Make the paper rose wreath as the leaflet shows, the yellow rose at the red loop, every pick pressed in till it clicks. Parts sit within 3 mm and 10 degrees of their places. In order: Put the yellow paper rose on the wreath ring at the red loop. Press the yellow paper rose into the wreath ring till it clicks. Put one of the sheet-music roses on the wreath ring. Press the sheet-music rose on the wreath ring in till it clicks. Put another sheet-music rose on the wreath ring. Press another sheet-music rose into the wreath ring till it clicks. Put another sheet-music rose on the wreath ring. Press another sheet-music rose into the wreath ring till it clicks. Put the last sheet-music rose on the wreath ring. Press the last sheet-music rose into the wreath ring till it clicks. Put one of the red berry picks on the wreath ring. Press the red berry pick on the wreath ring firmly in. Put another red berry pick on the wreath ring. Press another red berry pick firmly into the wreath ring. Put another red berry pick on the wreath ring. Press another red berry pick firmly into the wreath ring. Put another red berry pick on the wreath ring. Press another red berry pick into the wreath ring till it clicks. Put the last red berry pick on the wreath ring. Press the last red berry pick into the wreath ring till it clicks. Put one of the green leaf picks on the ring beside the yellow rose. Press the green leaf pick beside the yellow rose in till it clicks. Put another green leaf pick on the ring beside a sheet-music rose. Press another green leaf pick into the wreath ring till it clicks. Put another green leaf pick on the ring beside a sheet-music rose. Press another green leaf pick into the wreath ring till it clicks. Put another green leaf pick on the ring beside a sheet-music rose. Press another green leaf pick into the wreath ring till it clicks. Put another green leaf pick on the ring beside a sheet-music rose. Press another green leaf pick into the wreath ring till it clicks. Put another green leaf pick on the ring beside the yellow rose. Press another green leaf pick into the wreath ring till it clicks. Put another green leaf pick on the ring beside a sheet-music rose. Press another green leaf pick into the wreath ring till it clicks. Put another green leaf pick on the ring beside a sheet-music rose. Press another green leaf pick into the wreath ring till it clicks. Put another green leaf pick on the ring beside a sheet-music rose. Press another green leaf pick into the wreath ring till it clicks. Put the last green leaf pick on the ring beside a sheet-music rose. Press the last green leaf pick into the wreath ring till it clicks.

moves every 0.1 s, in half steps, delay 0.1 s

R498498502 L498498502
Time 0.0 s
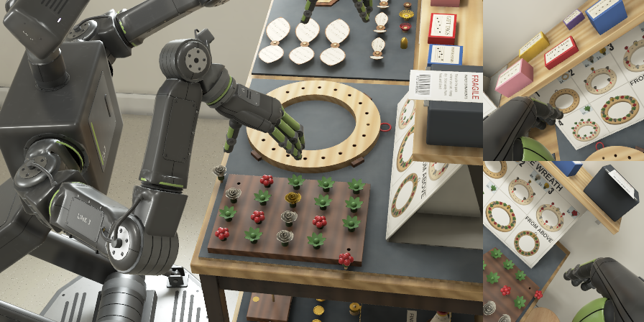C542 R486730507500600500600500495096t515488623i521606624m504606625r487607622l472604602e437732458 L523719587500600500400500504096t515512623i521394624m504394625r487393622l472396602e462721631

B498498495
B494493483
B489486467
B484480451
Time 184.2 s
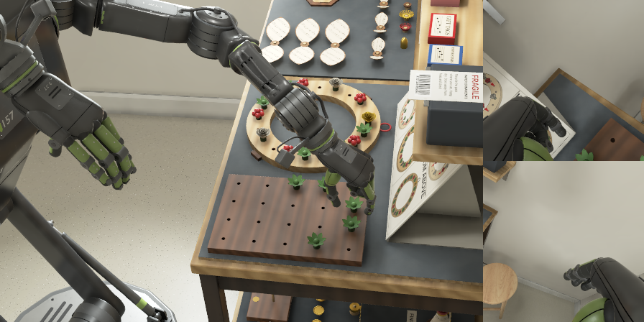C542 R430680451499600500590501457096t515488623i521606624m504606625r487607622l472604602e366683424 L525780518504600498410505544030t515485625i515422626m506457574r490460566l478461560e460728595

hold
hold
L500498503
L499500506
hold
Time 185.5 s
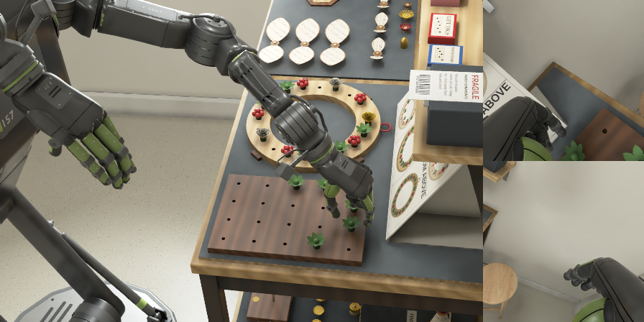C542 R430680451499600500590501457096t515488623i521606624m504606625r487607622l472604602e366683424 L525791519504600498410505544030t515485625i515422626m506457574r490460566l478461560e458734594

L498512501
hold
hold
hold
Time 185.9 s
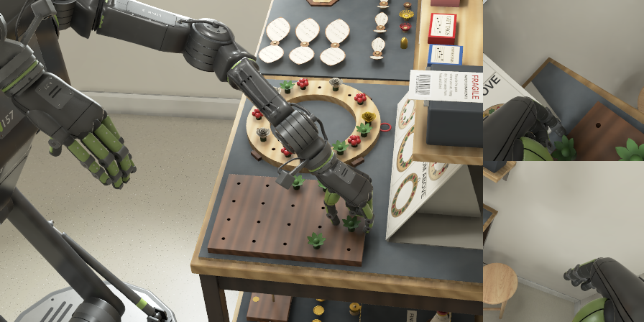C542 R430680451499600500590501457096t515488623i521606624m504606625r487607622l472604602e366683424 L525793519505600498410505544030t515485625i515422626m506457574r490460566l478461560e458734593

hold
hold
L500496503
hold
L498496501
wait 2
Lt500488500i500513500
hold
Lt500488500i500514500
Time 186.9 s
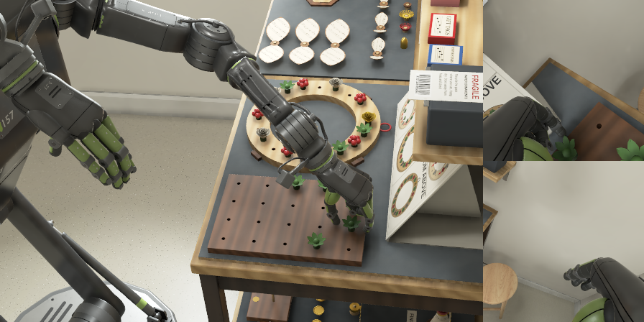C542 R430680451499600500590501457096t515488623i521606624m504606625r487607622l472604602e366683424 L525793519505600498410505544027t515483625i515424626m506457574r490460566l478461560e458734593

Lt500490500
Lt500496500i500506500
Lt500496500
L497486502t500498499i500506498
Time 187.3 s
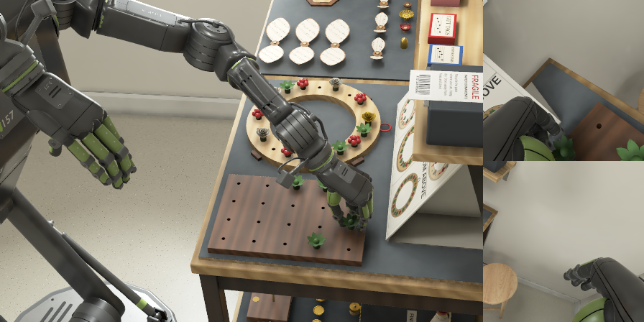C542 R430680451499600500590501457096t515488623i521606624m504606625r487607622l472604602e366683424 L525793519505600498410505544008t515470625i516436626m506457574r491460566l478461560e458734593

L498468504t501494498i501510497m500500498r499500498l501500498
L502448513t501491497i501512496m500500497r499500497
L505432531t501490497l501499497e511468534
L511438558t501490497m500500497r500500497l501499497e507468556
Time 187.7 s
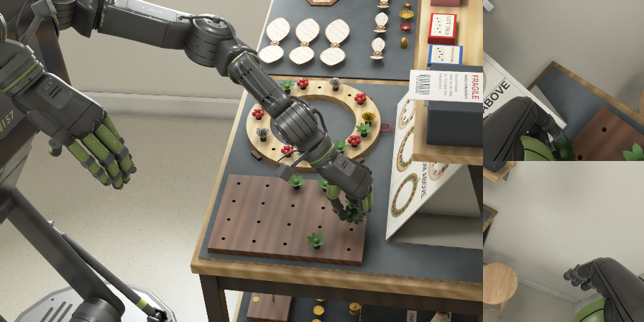C542 R430680451499600500590501457096t515488623i521606624m504606625r487607622l472604602e366683424 L525787519505600498411505544006t515470624i516441625m506457573r490460564l479461559e459732596

L517468588i501507498m500500497r500500497e499482569
L520492606498500501500t501491498m500500497l501500498e492492576
L521498610m500500497r500499497l500500498e488490577
L520498610
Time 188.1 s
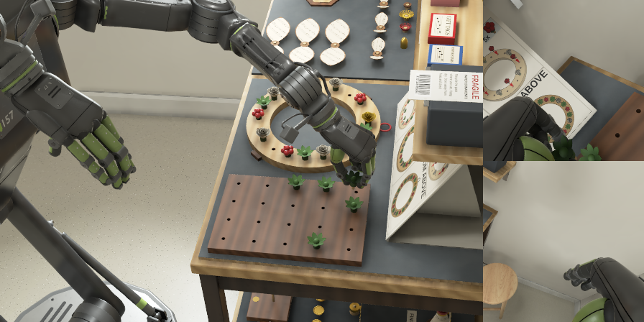C542 R430680451499600500590501457096t515488623i521606624m504606625r487607622l472604602e366683424 L529779539505600497410505544005t515469624i516441625m507457569r490460561l479460555e458727615

L519500608m500500497r500499497l500500498
L521500607
L521498607m500500497r500499498l500499498
L519498608
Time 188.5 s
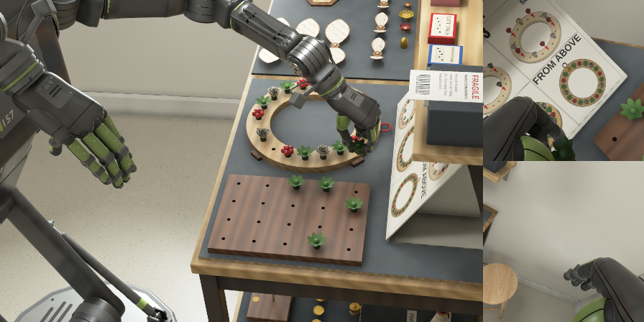C542 R430680451499600500590501457096t515488623i521606624m504606625r487607622l472604602e366683424 L533779560505600497410506544005t515469624i516441625m507457566r490459558l479460553e455725626

L521498607
L521498607m500499498r500499499l500499499
L521498607
L519502604
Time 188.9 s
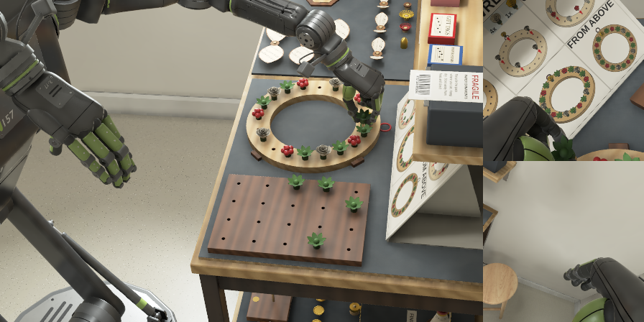C542 R431680451499600500590501457096t515488623i521606624m504606625r487607622l472604602e366683424 L538780584505600497410505544005t515469624i516441625m507456564r490458557l478459552e450723636

L519512601e492496513
L515524577
L506538537
L499536508
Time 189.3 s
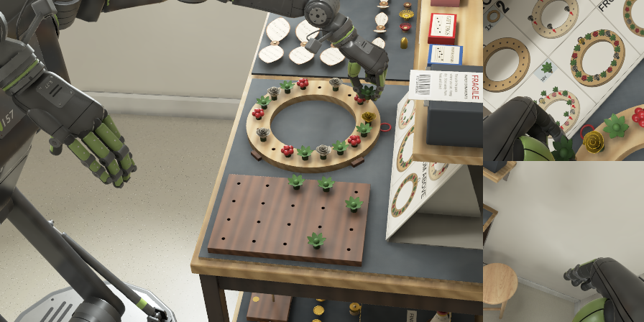C542 R431680452499600500590501457096t515488623i521606624m504606625r487607622l472604602e366683424 L543783605505600497410505544005t515469624i516441625m507456563r490457556l478458551e448723639

L497516500
L497500500
hold
hold
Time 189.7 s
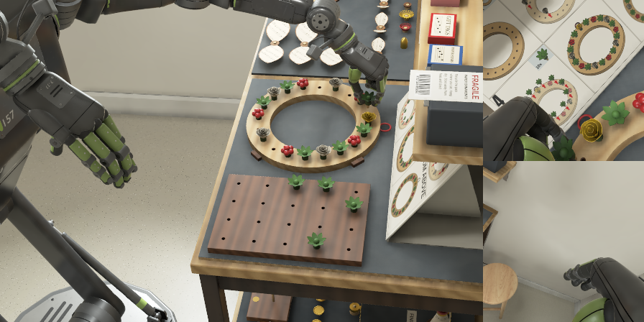C542 R431680451499600500590501457096t515488623i521606624m504606625r487607622l472604602e366683424 L543788606505600497410505544005t515469624i516441625m507456563r490457556l478458551e448725638

hold
hold
L498496497
hold
hold
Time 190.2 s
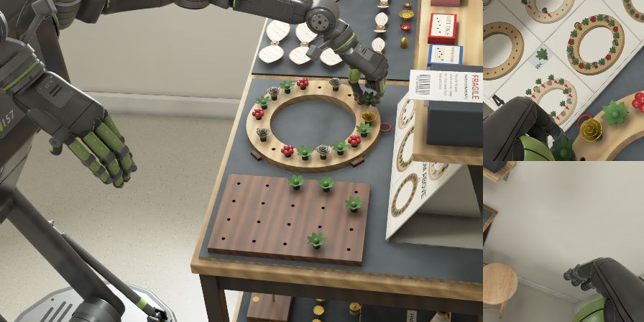C542 R431680451499600500590501457096t515488623i521606624m504606625r487607622l472604602e366683424 L543788606505600497410505544005t515469624i516441625m507456563r490457556l478458551e448725638

hold
L496506498
L495514496
L495516496
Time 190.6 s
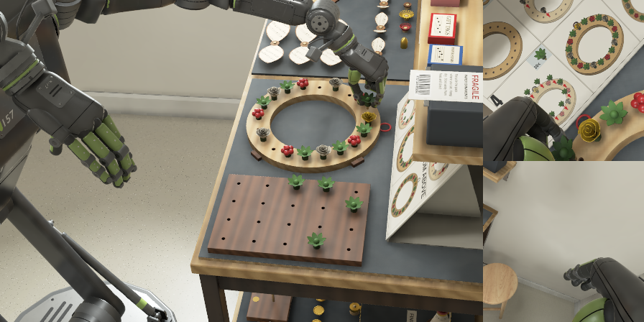C542 R431680451499600500590501457096t515488623i521606624m504606625r487607622l472604602e366683424 L543790606505600497410505544005t515469624i516441625m507456563r490457556l478458551e448726638

L498510497
L499506498
L497502500
Lt502490497i500506498m499499500
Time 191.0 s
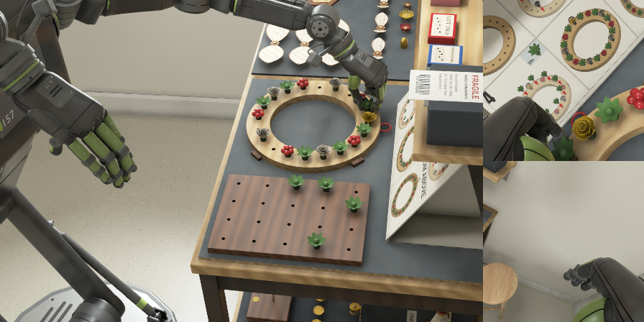C542 R431680451499600500590501457096t515488623i521606624m504606625r487607622l472604602e366683424 L543792605505600497410505544005t515469624i517441625m507456562r490457556l477458551e448727637

L497500500
L499502498
L499502498
L499502498
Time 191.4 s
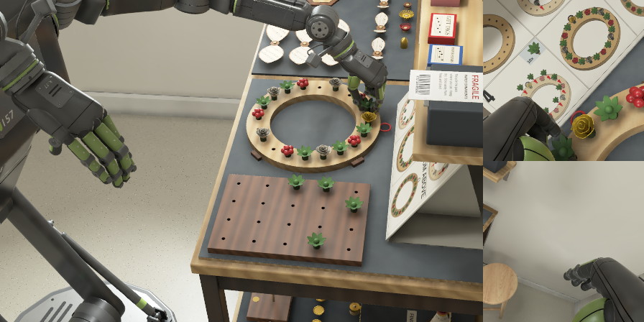C542 R430680451499600500590500457096t515488623i521606624m504606625r487607622l472604602e366683424 L542792606505600497410505544005t516468623i516442624m506455562r490457556l478458551e448727637

hold
hold
Lt501496499i501503499
Lt500499500i500500501
Lt500502500i500498500
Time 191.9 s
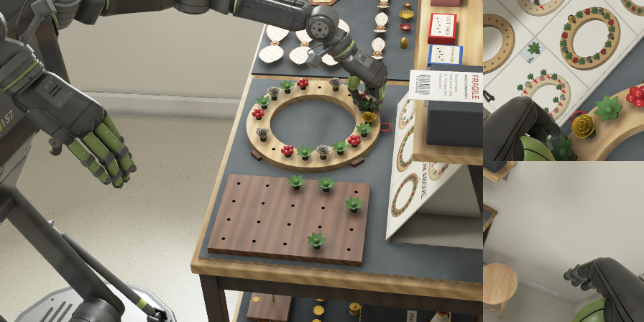C542 R430680451499600500590501457096t515488623i521606624m504606625r487607622l472604602e366683424 L543792606505600497410505544005t516468623i516442624m506455562r490457556l478458551e448727636

Lt500504500i499496500
L497498500t500511500i499488499m500500502r500501502l501501502
Lt499515501i498482501m500503504r500501505l501502505
Lt499512501i499486501m500503506r500501504l500501504
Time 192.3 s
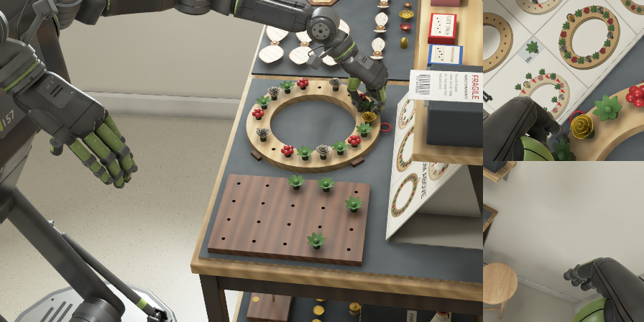C542 R431680451499600500590501457096t515488623i521606624m504606625r487607622l472604602e366683424 L543793605505600497410505544016t516475624i516434624m507455563r490458557l478459552e448728636

Lm500502508r500501506l501501505
Li500497500r499500502l501500502
Lt500502500m500499505r500500502
Lt500502500r500500502l500500502
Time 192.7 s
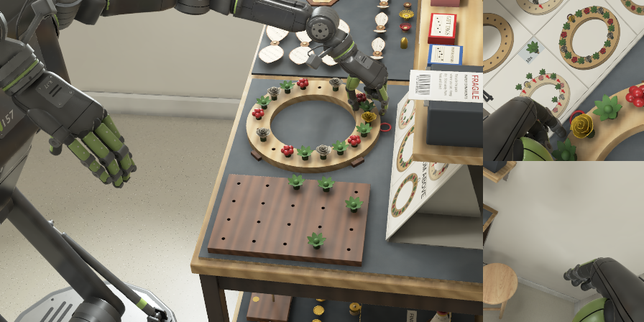C542 R431680451499600500590500457096t515488623i521606624m504606625r487607622l472604602e366683424 L543793605505600497410505544029t515484624i515422625m507457572r490459563l479460557e448728636

Lr500500502
L496492501r500500502
L494484502m500500501r500500502
L494474502t499500500r500501501
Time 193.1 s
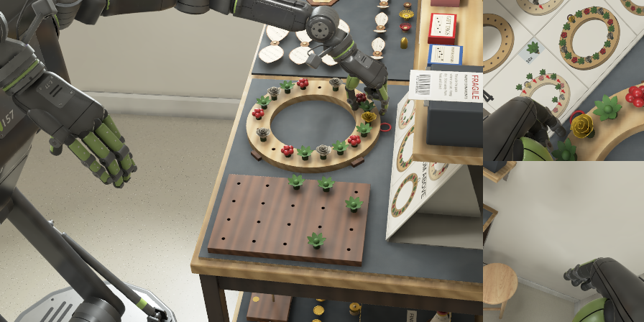C542 R431680451499600500590501457096t515488623i521606624m504606625r487607622l472604602e366683424 L542792606505600497410505544031t515486624i515422625m507457574r490459565l478460559e448727637

L493468500t500499500r500501501
L480472506
L461484517
L458496520
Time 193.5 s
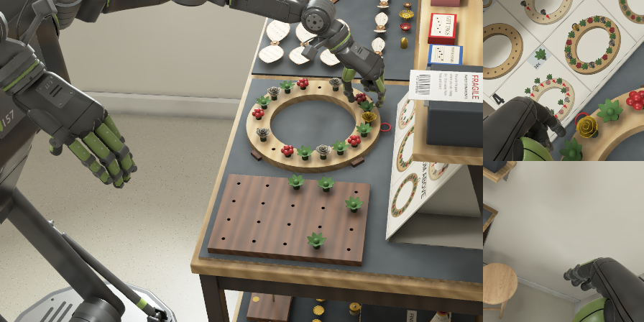C542 R431680451499600500590501457096t515488623i521606624m504606625r487607622l472604602e366683424 L540787607505600497410506544031t515485624i515422625m507457574r490460566l478460559e446725641

L472504512
L488508504
L496510498
L499508498
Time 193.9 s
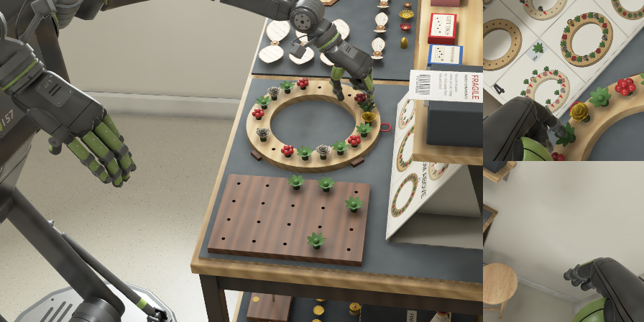C542 R430680452499600500590500457096t515488623i521606624m504606625r487607622l472604602e366683424 L535788609505600497410506544030t515485624i515422625m507457574r490460566l478460559e442723647

L497506500
hold
hold
L496484498501498502500i500498501
L496462491501496502500
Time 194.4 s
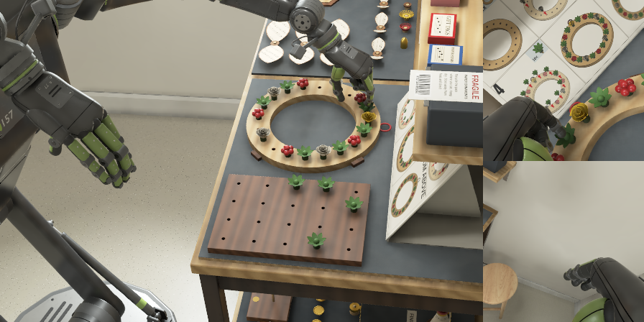C542 R430680451499600500590500457096t515488623i521606624m504606625r487607622l472604602e366683424 L535789609506600497410506544030t515485624i515423625m507457574r490460566l478460559e442724646

L495452462501490502500
L491458431500486500500i500501500e515484490
L488474409502482499500
L487488401502482499500
